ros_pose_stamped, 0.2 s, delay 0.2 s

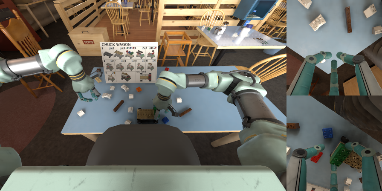R 372 -96 790, 0 -1 -100, -1 100 -1, 63, tips 0 -37 147, 36 19 147, -36 19 147. L 420 280 861, 0 0 -100, -23 -97 0, 16, tips 0 16 146, 14 -8 146, -13 -8 147. Base. Head 0 52. Camera 101 1 1288, 62 0 -79, 0 -100 0
right_pose: {position: {x: 0.3722, y: -0.0955, z: 0.7899}, orientation: {x: 0.005, y: -1.000, z: 0.004, w: 0.000}}
right_gripper: {position: 0.0634}
right_thumb: {thumb_x: 0.0000, thumb_y: -0.0370, thumb_z: 0.1469}
right_index: {index_x: 0.0362, index_y: 0.0192, index_z: 0.1468}
right_middle: {middle_x: -0.0364, middle_y: 0.0190, middle_z: 0.1469}
left_pose: {position: {x: 0.4200, y: 0.2796, z: 0.8607}, orientation: {x: 0.993, y: -0.115, z: -0.001, w: 0.001}}
left_gripper: {position: 0.0157}
left_thumb: {thumb_x: 0.0000, thumb_y: 0.0157, thumb_z: 0.1465}
left_index: {index_x: 0.0139, index_y: -0.0083, index_z: 0.1463}
left_middle: {middle_x: -0.0133, middle_y: -0.0082, middle_z: 0.1468}
base: {forward: 0.0000, left: 0.0000, turn_left: 0.000}
head: {pan: -0.001, tilt: 0.901}

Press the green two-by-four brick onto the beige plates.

right_pose: {position: {x: 0.3748, y: -0.0927, z: 0.7829}, orientation: {x: 0.005, y: -1.000, z: -0.012, w: 0.001}}
right_gripper: {position: 0.0483}
right_thumb: {thumb_x: 0.0000, thumb_y: -0.0370, thumb_z: 0.1470}
right_index: {index_x: -0.0088, index_y: 0.0132, index_z: 0.1288}
right_middle: {middle_x: 0.0086, middle_y: 0.0130, middle_z: 0.1288}
left_pose: {position: {x: 0.4200, y: 0.2798, z: 0.8607}, orientation: {x: 0.993, y: -0.115, z: -0.001, w: 0.001}}
left_gripper: {position: 0.0159}
left_thumb: {thumb_x: 0.0000, thumb_y: 0.0162, thumb_z: 0.1463}
left_index: {index_x: 0.0139, index_y: -0.0084, index_z: 0.1462}
left_middle: {middle_x: -0.0132, middle_y: -0.0082, middle_z: 0.1468}
base: {forward: -0.0002, left: 0.0000, turn_left: 0.000}
head: {pan: 0.002, tilt: 0.900}
